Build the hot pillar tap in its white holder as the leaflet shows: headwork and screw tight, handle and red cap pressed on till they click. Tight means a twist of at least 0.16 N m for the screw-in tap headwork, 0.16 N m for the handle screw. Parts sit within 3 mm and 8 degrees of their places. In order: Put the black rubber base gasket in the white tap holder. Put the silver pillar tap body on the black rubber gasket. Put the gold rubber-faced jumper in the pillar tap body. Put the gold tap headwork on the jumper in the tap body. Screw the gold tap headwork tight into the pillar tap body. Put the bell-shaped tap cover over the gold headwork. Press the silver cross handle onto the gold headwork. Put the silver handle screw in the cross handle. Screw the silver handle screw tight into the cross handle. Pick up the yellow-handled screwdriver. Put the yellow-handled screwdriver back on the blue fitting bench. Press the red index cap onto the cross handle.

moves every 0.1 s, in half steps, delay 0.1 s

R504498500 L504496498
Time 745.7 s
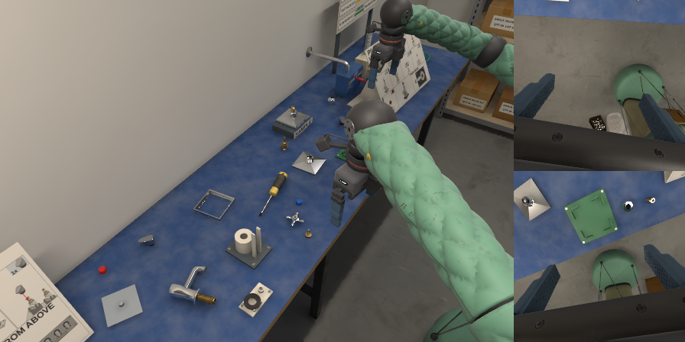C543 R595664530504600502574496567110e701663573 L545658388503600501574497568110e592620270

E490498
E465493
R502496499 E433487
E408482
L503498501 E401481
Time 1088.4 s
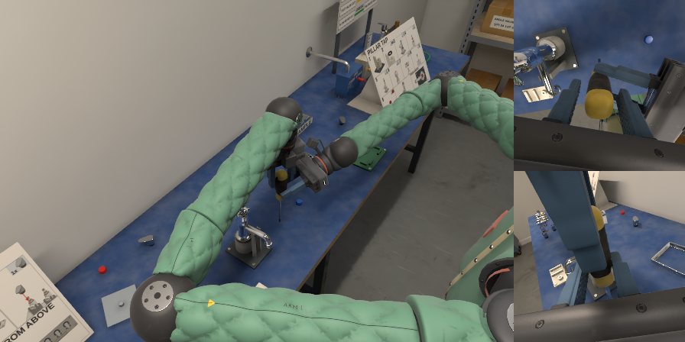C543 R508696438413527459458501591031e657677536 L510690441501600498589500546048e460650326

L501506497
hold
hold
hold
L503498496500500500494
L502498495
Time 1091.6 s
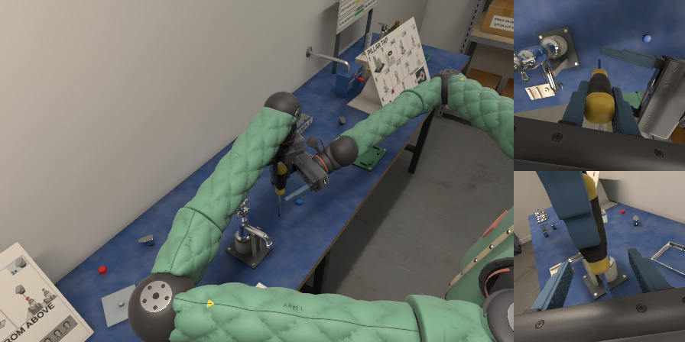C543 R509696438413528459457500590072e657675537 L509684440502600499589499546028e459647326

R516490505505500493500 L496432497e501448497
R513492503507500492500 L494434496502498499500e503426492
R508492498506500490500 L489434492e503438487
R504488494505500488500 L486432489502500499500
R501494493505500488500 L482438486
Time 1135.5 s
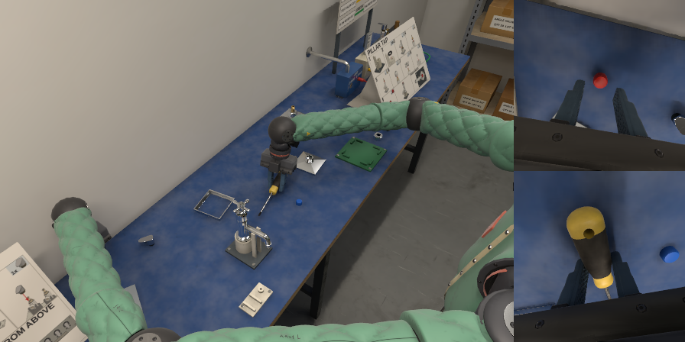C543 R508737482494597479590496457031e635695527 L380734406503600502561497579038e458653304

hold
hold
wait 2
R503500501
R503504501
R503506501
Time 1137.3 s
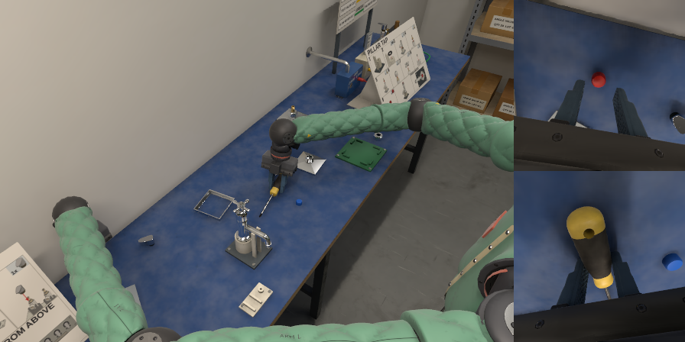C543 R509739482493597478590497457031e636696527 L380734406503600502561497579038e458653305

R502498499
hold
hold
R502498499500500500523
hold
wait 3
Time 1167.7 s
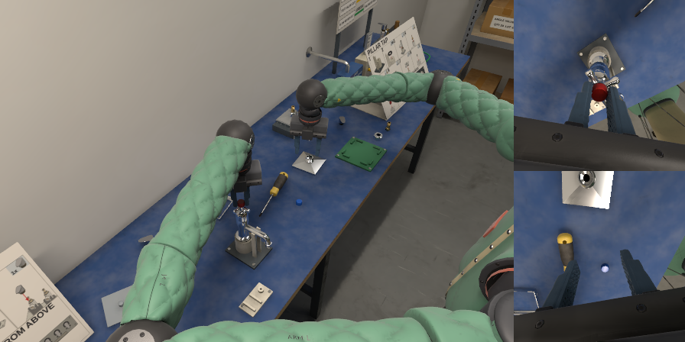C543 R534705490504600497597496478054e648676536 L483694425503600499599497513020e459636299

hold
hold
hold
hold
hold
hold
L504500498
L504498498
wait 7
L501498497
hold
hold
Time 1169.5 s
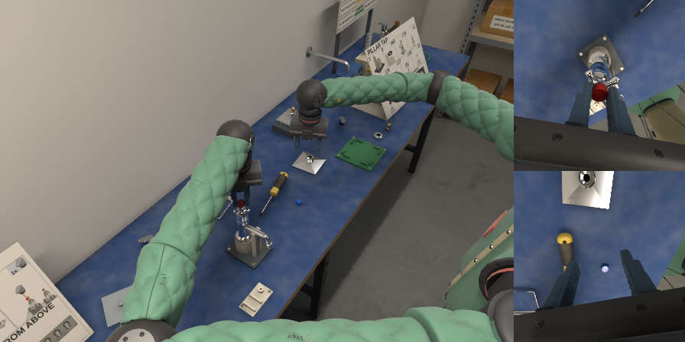C543 R534705490504600497597496478054e648676536 L483694425503600498599497513020e459636300

hold
hold
hold
hold
hold
hold
hold
L503496496
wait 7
L502498499
L502500499500500500540
hold
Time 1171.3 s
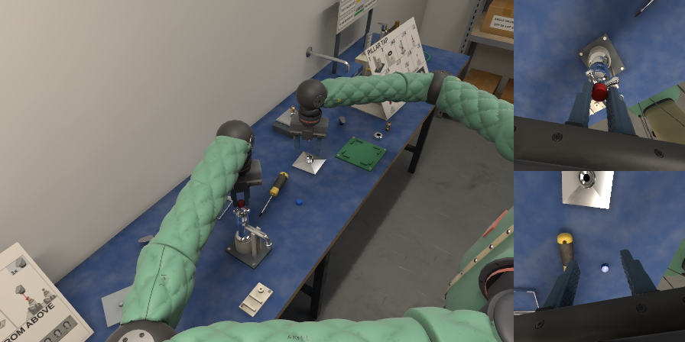C543 R534705490504600497597496478054e648676536 L483694425503600498599497513020e459636299

hold
hold
hold
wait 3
L501488497500500500510
L502476499
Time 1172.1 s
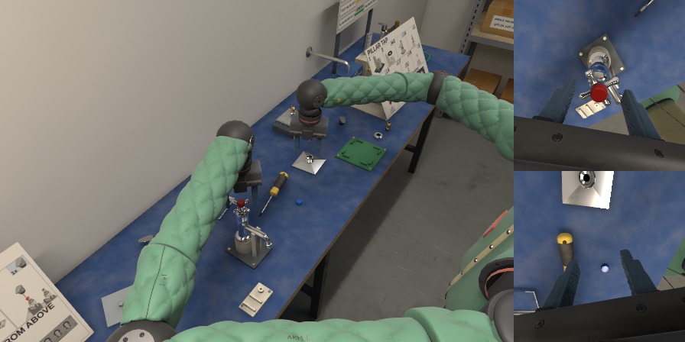C543 R534705490504600497597496478054e648676536 L483694425503600498599497513060e459637299

L502462499
L502454499
L501456497
L502466499
L502478499e500492509
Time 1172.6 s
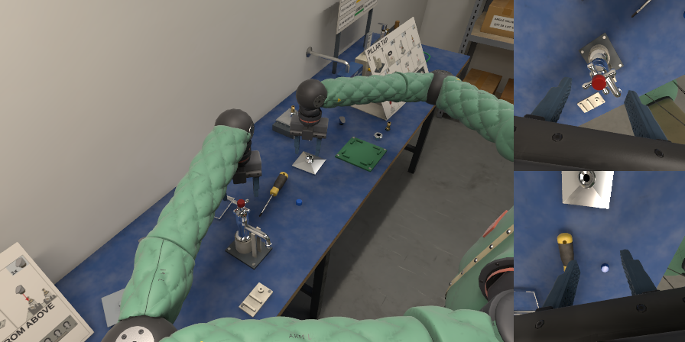C543 R534705490504600497597496478054e648676536 L483686425503600498599497513070e459633300

Le499498507
hold
hold
L496484484500498500500
L492470470500494500500
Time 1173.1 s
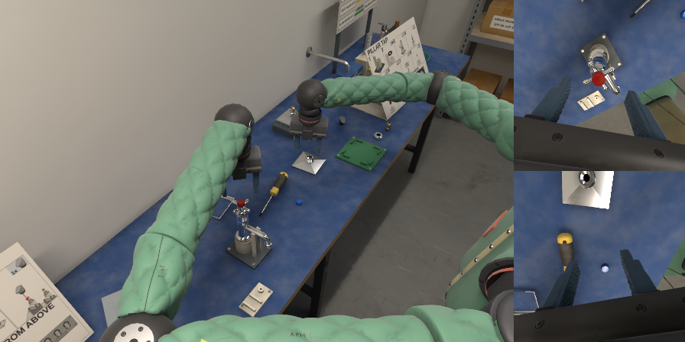C543 R534705490504600497597496478054e648676536 L483683426503600498599497513070e459632300

L487460455500490500500
L486462444500488500500
L485472434500488500500e508492445
L484486427500488500500
L482494424500488500500
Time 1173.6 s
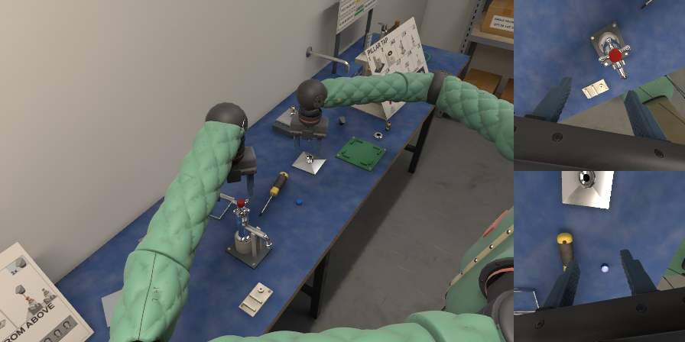C543 R534705490504600497597496478054e649676536 L480676414503600499598497521070e461629288

L481494425500488500500
L482494427500488500500
L483492426500488500500
L484494427500488500500e519508439
L482496427500488500500e522506440
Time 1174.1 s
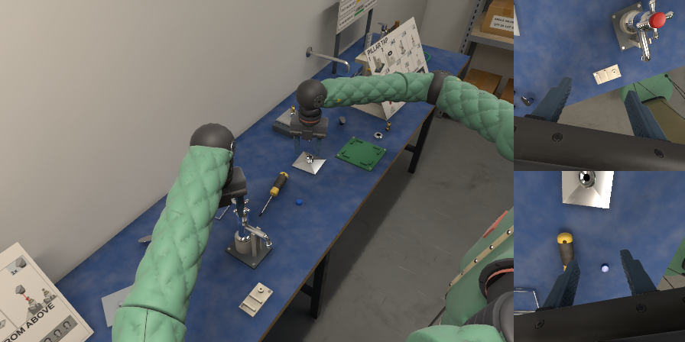C543 R533705490504600497597496478054e648676536 L475675397503600500595497531070e465631267

L484496441500492500500
L490496462500496500500
L496496484
L500498496498498501500
hold
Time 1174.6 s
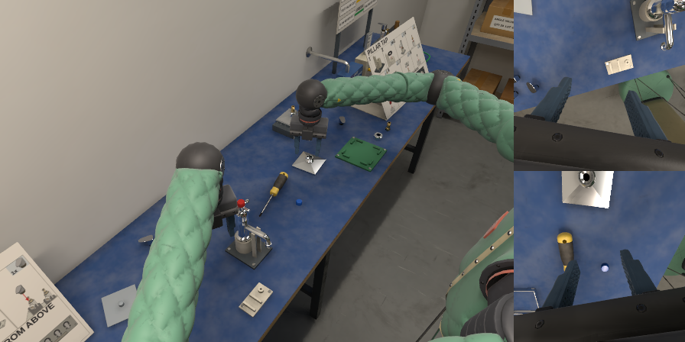C543 R533705490504600498597496478054e648676536 L470674382503600500593497538070e470632254

hold
L504496500
hold
L505496502
L505496502
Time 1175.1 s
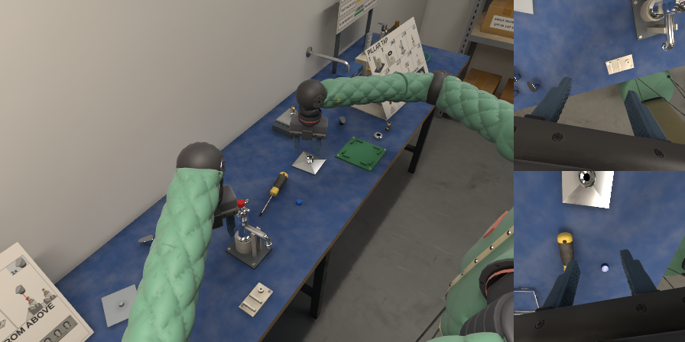C543 R533705490504600497597496478054e648676536 L470674382503600500592497538070e470632254

L505496502
hold
hold
hold
hold
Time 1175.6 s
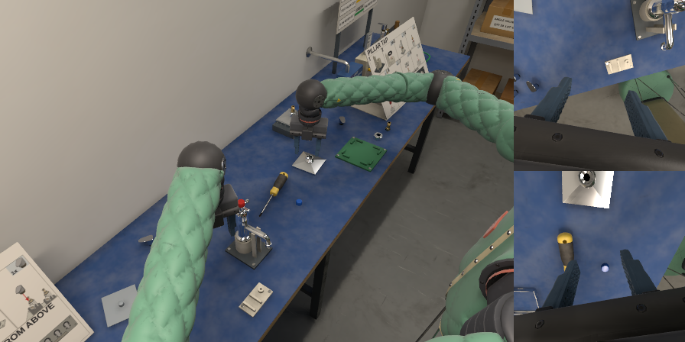C543 R533705490504600497597496478054e648676536 L471674382503600500592497538070e469632255

hold
hold
hold
hold
hold
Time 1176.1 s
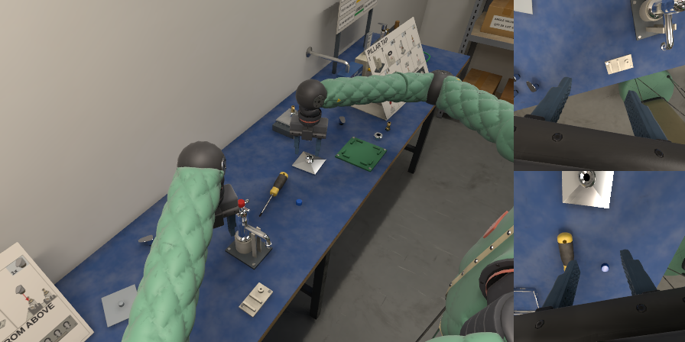C543 R533705490504600497597496478054e648676536 L471674382503600500592497538070e469632255

done
